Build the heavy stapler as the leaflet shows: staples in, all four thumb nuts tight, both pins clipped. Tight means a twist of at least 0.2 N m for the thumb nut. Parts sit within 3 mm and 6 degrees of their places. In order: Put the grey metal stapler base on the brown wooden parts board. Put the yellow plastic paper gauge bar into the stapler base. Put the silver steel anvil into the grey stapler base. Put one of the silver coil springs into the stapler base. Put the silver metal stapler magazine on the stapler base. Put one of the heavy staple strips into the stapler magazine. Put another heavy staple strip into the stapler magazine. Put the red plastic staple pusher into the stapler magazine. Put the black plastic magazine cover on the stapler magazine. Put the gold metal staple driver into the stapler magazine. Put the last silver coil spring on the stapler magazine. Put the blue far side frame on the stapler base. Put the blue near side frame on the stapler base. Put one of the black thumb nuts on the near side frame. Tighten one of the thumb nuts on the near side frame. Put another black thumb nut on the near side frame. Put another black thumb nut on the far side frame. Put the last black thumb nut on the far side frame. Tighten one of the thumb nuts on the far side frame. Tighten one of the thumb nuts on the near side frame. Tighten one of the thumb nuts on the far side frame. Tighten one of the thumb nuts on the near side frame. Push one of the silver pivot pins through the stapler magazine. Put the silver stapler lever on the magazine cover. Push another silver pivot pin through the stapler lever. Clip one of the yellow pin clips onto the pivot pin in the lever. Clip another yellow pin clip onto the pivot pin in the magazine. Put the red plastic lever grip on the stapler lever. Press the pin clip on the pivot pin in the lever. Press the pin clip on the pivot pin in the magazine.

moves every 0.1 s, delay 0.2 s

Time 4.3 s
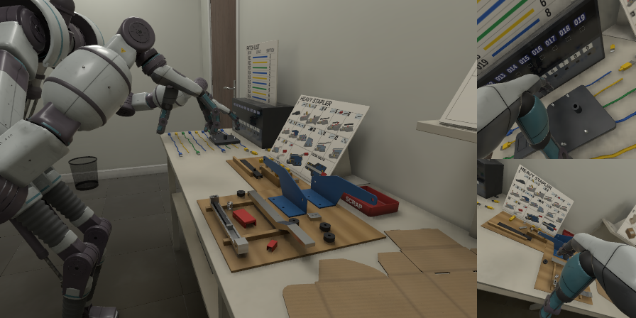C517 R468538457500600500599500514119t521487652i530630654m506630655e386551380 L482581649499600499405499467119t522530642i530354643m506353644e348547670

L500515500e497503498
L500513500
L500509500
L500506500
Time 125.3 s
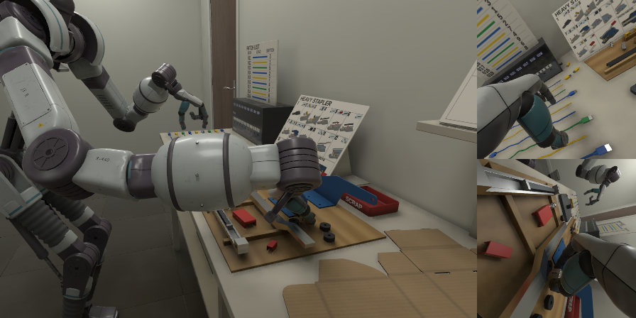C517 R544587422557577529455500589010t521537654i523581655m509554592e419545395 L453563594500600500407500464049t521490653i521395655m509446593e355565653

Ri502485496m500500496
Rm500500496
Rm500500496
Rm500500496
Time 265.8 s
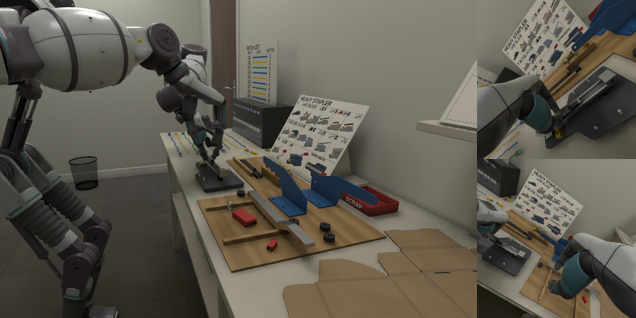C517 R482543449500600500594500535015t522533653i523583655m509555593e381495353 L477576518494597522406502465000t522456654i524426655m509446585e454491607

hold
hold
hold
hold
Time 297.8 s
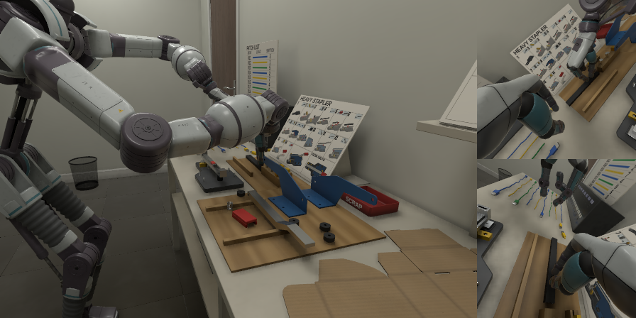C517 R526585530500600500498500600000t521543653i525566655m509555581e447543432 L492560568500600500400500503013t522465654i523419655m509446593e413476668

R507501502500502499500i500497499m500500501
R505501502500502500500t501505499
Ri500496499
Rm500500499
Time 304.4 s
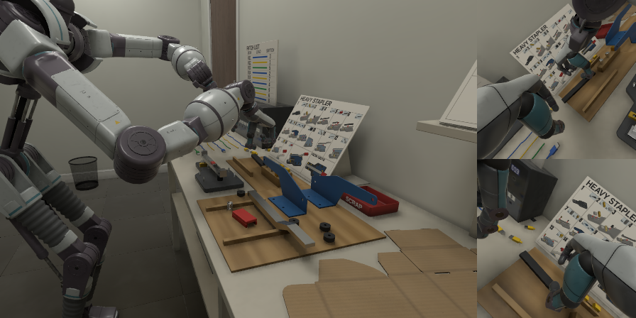C517 R527576540500600501587500550027t524525634i525589635m509555593e441551434 L492560568500600500400500503013t522465654i523419655m509446593e413476668

R500505503499518500500t500499500
R500508503499517500500t500501500i500498500
R500512502499515499500t500501499
R500517501499509499500t500504499i500496499m500500498
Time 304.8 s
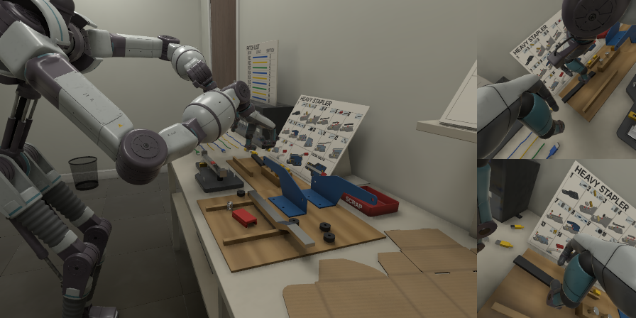C517 R527578541499600501596500527022t524528634i525586635m509555593e441554439 L493560568500600500400500503013t522465654i523419655m509446593e413476668

R499519500t500502500i500499500m500500501
R500515500t500502500i500498500m499500500
R500510500i500502500m500500501
R500505500
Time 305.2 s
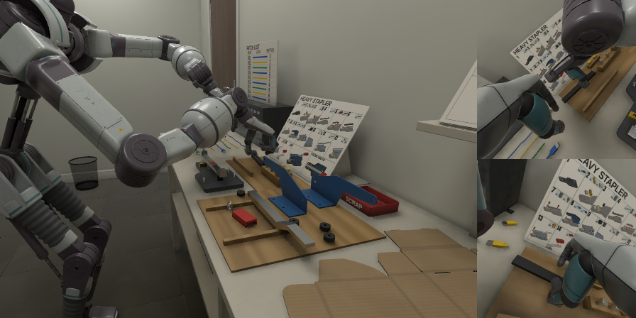C517 R527585541500600500599500516018t524531633i525584635m509555592e438558443 L493560569500600500400500503013t522465654i523419655m509446593e413476668

hold
Rt500499500
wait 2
R500501500 L500500502
R500503501 L500500505
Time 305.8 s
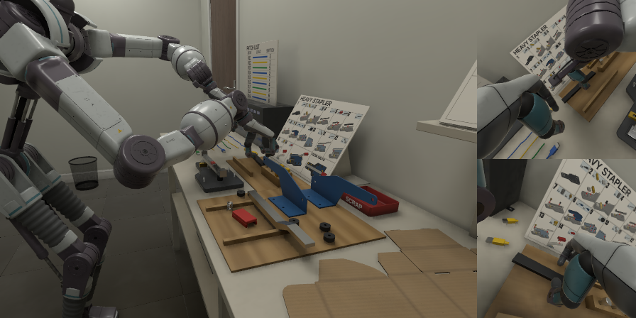C517 R527586541500600500599500517019t524531633i525586635m509555592e438559443 L492560568500600500400500503013t522465654i523419655m509446593e413476668

R499507502 L499501508
R499509502 L499501510
R499509501e499501499 L498500512
R500508501 L499499512
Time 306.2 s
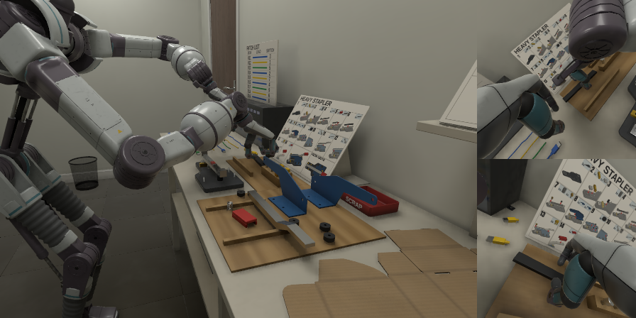C517 R526588542500600500599500517019t524531633i525586635m509555592e437559443 L492561571500600500400500503013t522465654i523419655m509446593e411476669

R500507501 L499500509e493496505
R499506501 L499500505
R500505500
R500505500 L500500501
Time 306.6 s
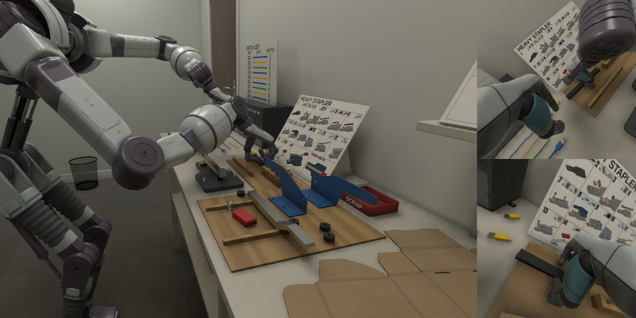C517 R526591542500600500599500517019t524531633i525586635m509555592e437560443 L492561575500600500400500503013t522465654i523419655m509446593e408476672

hold
R500501500
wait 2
Ri500500501
hold
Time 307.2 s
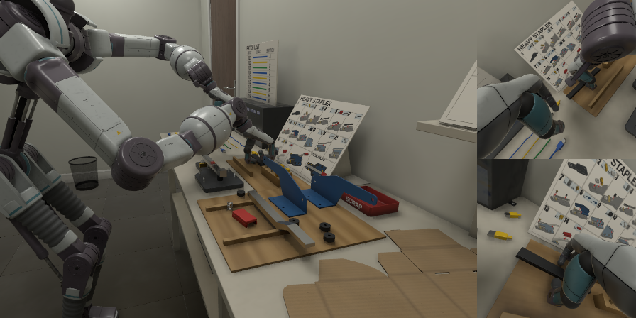C517 R526593542500600500599500517019t524531633i526586635m509555592e436560444 L492560575500600500400500503013t522465654i523419655m509446593e407475672

hold
Rt500503500i500497500
Rt500505500i500495500
hold
Ri501495500
R500501500i501495500
Rt500501500
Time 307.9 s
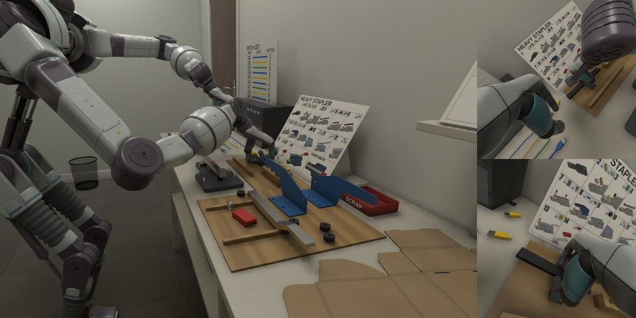C517 R526593542500600500599500517012t524535633i526581635m509555592e436560443 L492560575500600500400500503013t522465654i523419655m509446593e407475672

Rt500502500i500496500
Rt500499500i499500500
Rt500501499i500499499m500500499
Rt500502499i500497499m500499496
Rt500503499
Rt500503499m500500496
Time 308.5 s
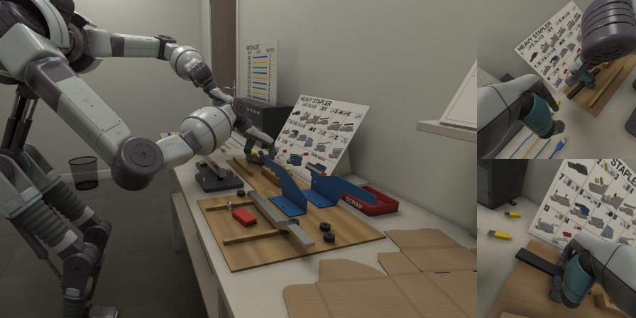C517 R526593542500600500599500517010t524536633i526577634m509555592e436560444 L492560575500600500400500503013t522465654i523419655m509446593e407475672

Rt500504499i500496499m500500496
Rm500500496
Rm500500496
Ri501496499m500500496
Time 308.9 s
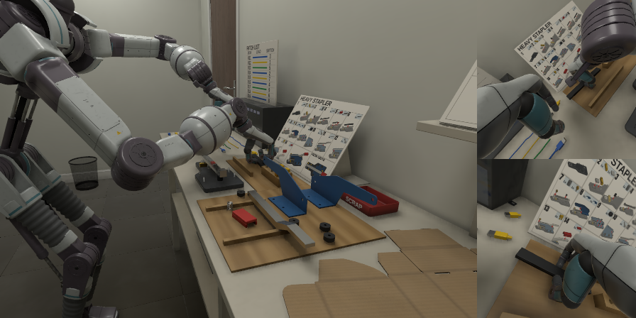C517 R526593542500600500599500517008t524537633i527576635m509554587e436560444 L492560575500600500400500503013t522465654i523419655m509446593e407475672

R500499500m500500496
R500498500
R500495500m500501497
R500492500
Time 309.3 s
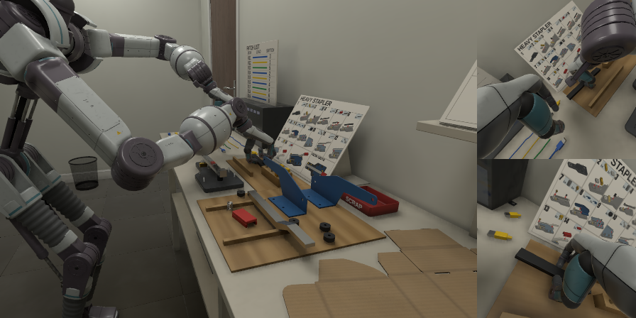C517 R526593542500600500599500517008t524537633i527576635m509554582e436560444 L492560575500600500400500503013t522465654i523419655m509446593e407475672

R501490500
R501490500
R501490500
R500491500
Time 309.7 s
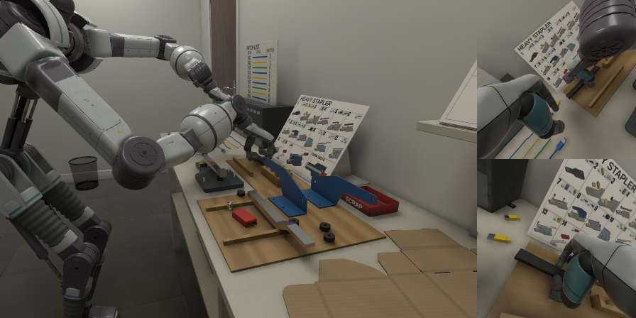C517 R527590542500600500599500516008t524537633i527576635m509555579e437560444 L492560575500600500400500503013t522465654i523419655m509446593e407475672

R499491500
R499492500
R500494500
R501497500
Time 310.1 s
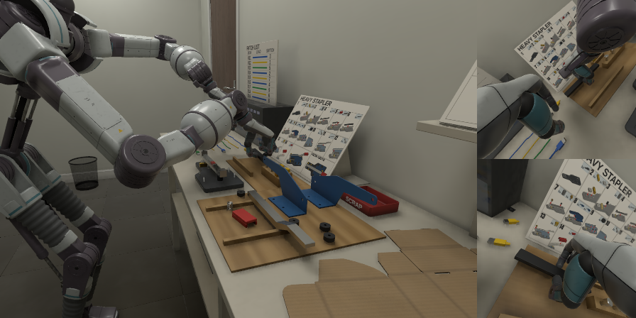C517 R526586542500600500599500517008t524537633i527576635m509555579e438559444 L492560575500600500400500503013t522465654i523419655m509446593e407475672

hold
R500499500
hold
hold
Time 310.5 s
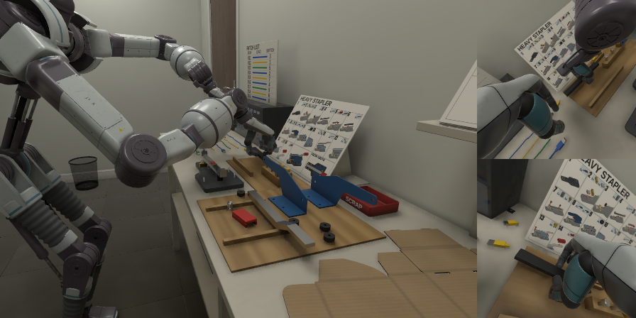C517 R527585542500600500599500517008t524537633i527576635m509555579e438558444 L492560575500600500400500503013t522465654i523419655m509446593e407475672

hold
R498496498
R494491495
R489482490e501496487
R484476487
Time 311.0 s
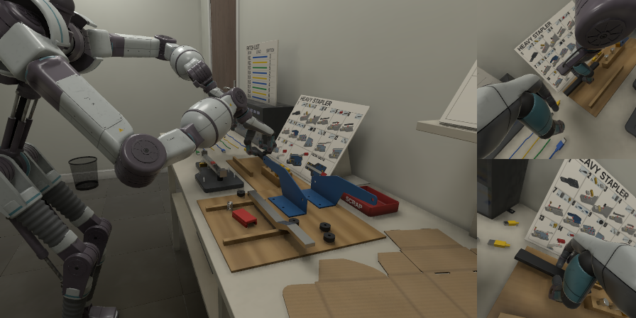C517 R526584542500600500599500517008t524537633i527576635m509555579e438558444 L492561575500600500400500503013t522465654i523419655m509446593e407475672

R479475483500499501500
R474481479500498501500
R470489476500498501500
R468497475500497501500e484501468
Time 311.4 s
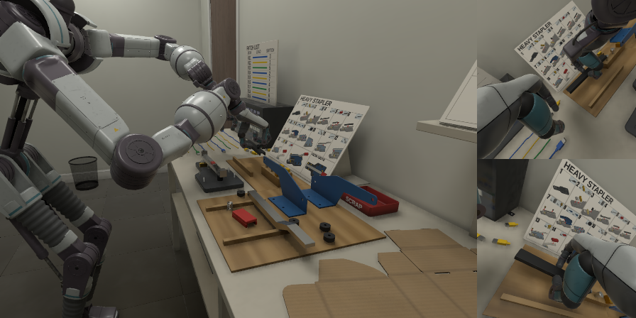C517 R519575536500600500599500517008t524537633i527576635m509555579e438557437 L492560575500600500400500503013t522465654i523419655m509446593e407475672

R468499475499497501500
R468500475499496501500
R468500476500496502500
R468501475500496502500
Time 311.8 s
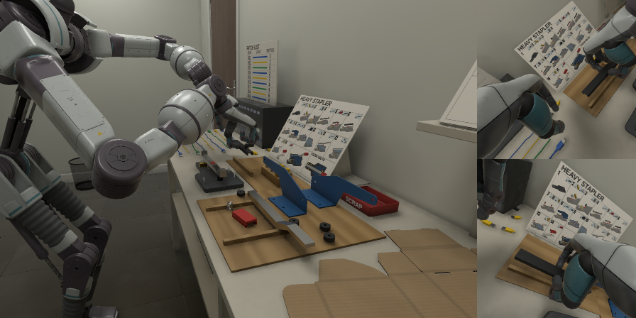C517 R506573526500600500598500521008t524537633i527576635m509555579e431557425 L492560575500600500400500503013t522465654i523419655m509446593e407475672

R467501475500497502500
R468501476499497501500e480495468
R473502481
R479503486500498501500
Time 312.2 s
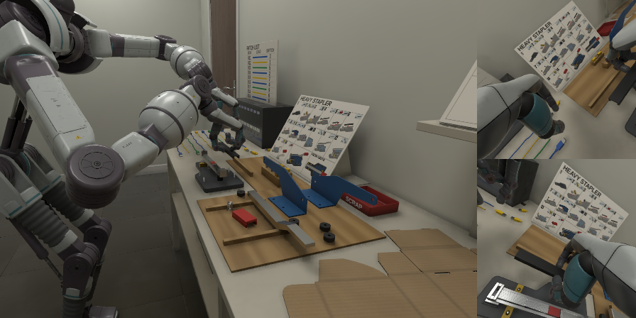C517 R493573516499600500597501526008t524537633i527576635m509555579e422558412 L492560575500600500400500503013t522465654i523419655m509446593e407475672

R484505491 L500501500
R487505493
R489504494
R491504495t501504499m500501499
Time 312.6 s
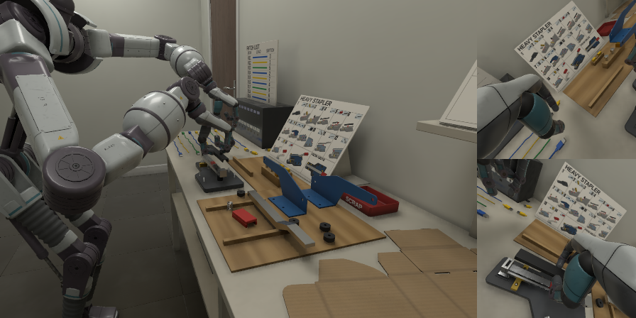C517 R484574511499600500596501528008t524537633i527576635m509555579e416556404 L492561575500600500400500503013t522465654i523419655m509446593e407475672

R493503496
R495502498
hold
hold
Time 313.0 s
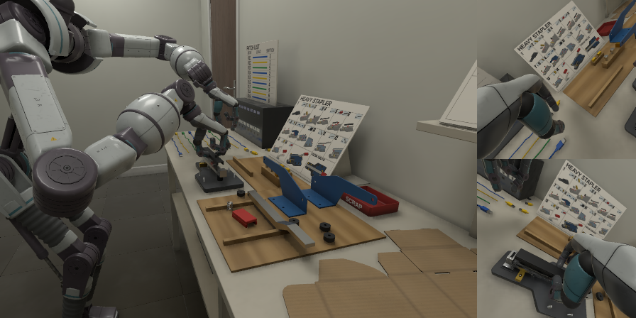C517 R481576509499600500596501528009t524537633i527576635m509556579e412556401 L492561575500600500400500503013t522465654i523419655m509446593e407475672

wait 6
R500501500500500499500
R500502500500499498500
R501503500501499498500
R502503499501499498500
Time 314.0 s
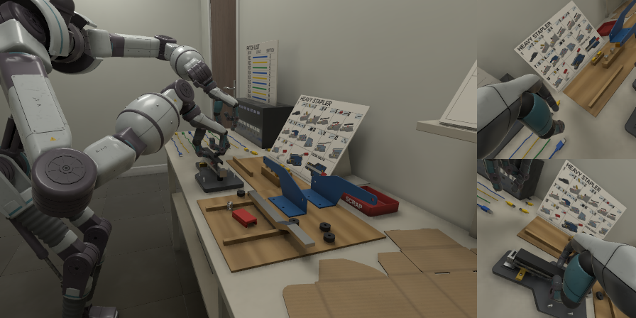C517 R481576509499600500596501528009t524537633i527576635m509556578e412557400 L492561575500600500400500503013t522465654i523419655m509446593e407475672

R501504499
R500505499
R500505500
R500505500
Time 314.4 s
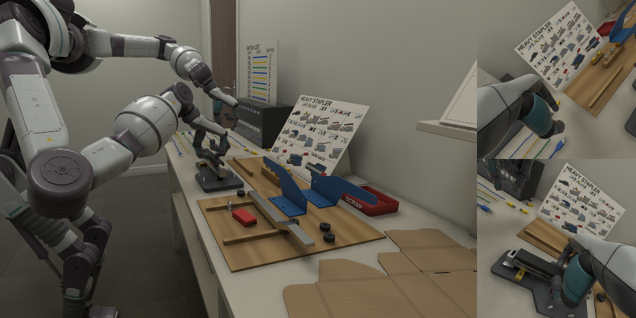C517 R481577509502600501596498529009t524537633i527576635m509556578e410557399 L492561575500600500400500503013t522465654i523419655m509446593e407475672

hold
R500502500
hold
hold
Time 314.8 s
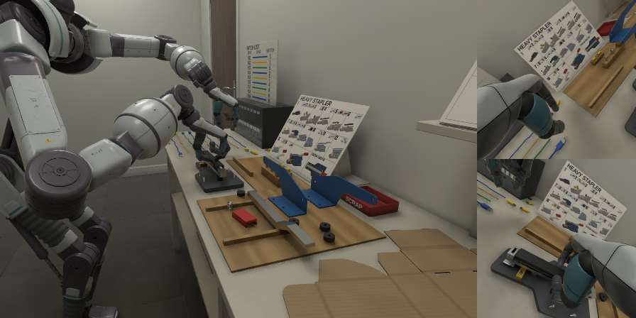C517 R481579509501600501596498529009t524537633i527576635m509556578e409557399 L492561575500600500400500503013t522465654i523419655m509446593e407475672

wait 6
R499500500501500499500
hold
R499502499
hold
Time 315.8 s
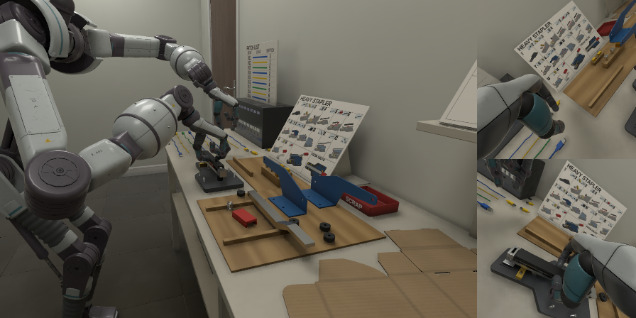C517 R481579509502600501596498529009t524537633i527576635m509556578e409557399 L492561575500600500400500503013t522465654i523419655m509446593e407475672

R500503500
R500503501
hold
R500503500
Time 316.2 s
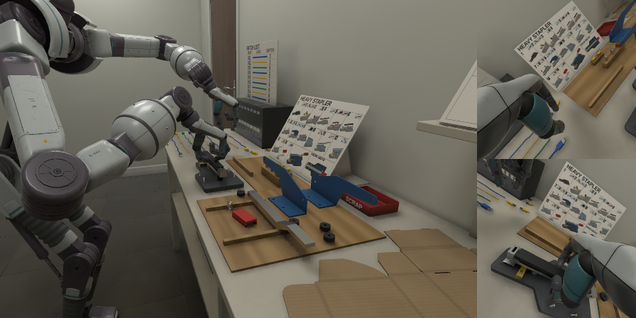C517 R481580509503600502596497529009t524537633i527576635m509556578e408557398 L492561575500600500400500503013t522465654i523419655m509446593e407475672

R500502500
hold
R500500501
hold
